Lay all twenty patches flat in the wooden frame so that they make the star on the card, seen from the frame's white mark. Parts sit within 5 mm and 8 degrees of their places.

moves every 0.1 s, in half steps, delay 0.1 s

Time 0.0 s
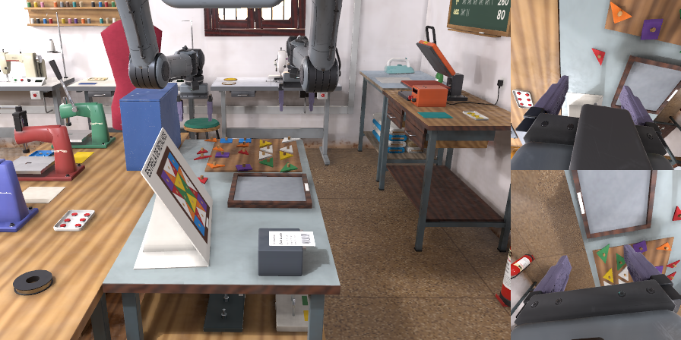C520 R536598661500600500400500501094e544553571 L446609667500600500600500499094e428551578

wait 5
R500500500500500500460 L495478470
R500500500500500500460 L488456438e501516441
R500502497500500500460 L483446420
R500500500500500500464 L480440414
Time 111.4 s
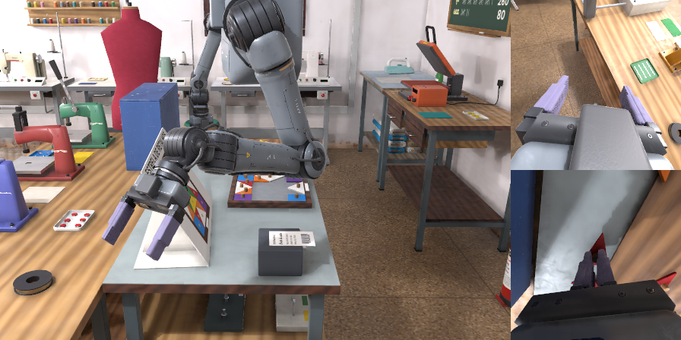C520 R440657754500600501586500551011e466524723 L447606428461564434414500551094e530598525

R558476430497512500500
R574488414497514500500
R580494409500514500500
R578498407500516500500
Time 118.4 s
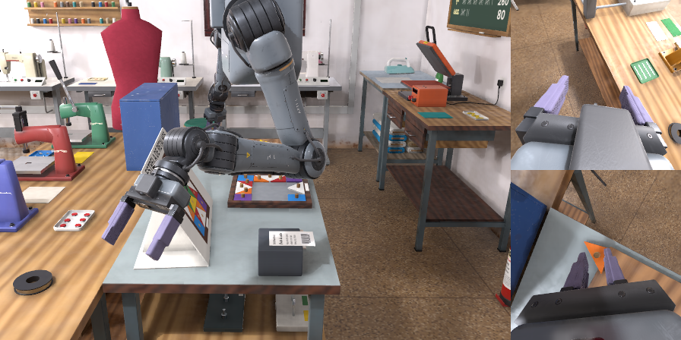C520 R446657796478593529580501560030e472538722 L447606427461564434414500551094e530598525

hold
R500500500
hold
R500502500500500497500
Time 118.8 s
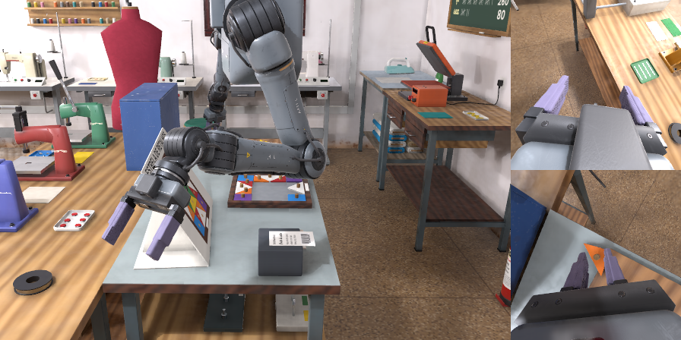C520 R446657797478593530580500560030e472539721 L447606427461564434414500551094e530598525

R498512501501500486500
R497522500501500477500
R497526497501500480500
R500524497499500487500
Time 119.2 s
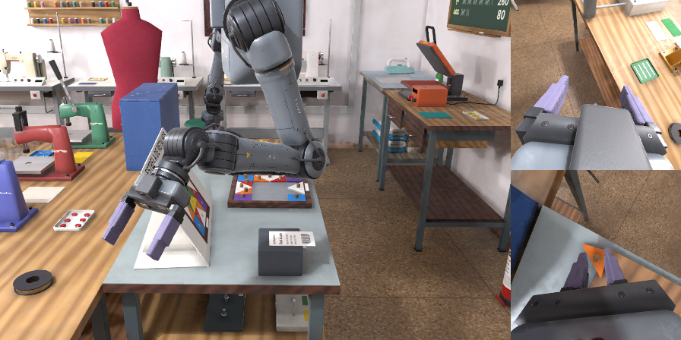C520 R445660797488594530580491560030e470542720 L447606427461564434414500551094e530598525

R502514499
hold
R501500502502500499500
R500500500502500499470
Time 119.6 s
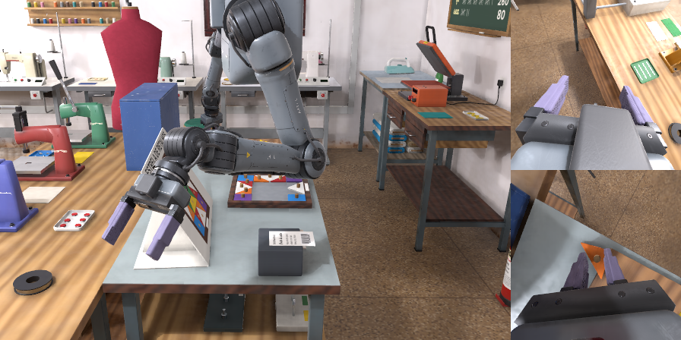C520 R445663797492595530579488560030e468547718 L447606427461564434414500551094e530598525

hold
R501500502
hold
R500502500
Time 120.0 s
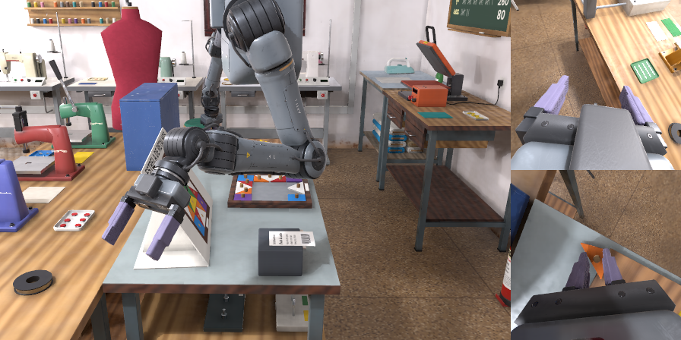C520 R445663797492595531579487560019e467547718 L447606427461564434414500551094e530598525

hold
hold
hold
R500484500
R500464497
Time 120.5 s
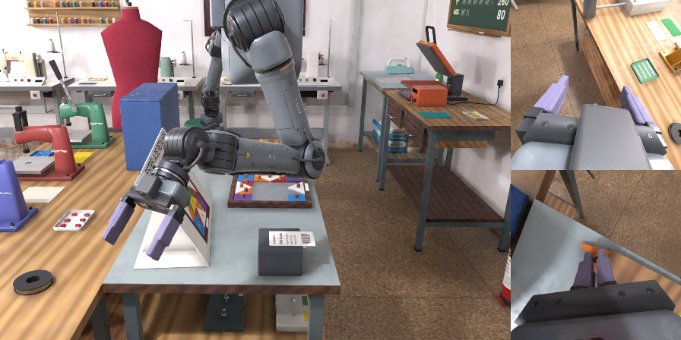C520 R445663797492595531579487560011e467547718 L447606427461564434414500551094e530598525

R502452490498498501500
R506454473497494500500
R515466441496484498500
R525478414493478498500
